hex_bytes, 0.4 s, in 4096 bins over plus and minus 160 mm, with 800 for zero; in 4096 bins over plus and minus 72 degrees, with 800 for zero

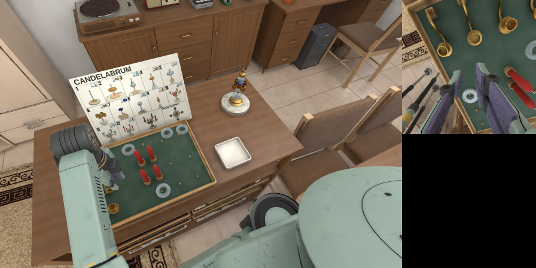R -266 617 223, 0 100 1, -5 -1 100, 22. Base. Camera 763, 1 83 55, 100 -2 0

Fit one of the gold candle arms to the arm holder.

B4452A9407FD808665D04800800800
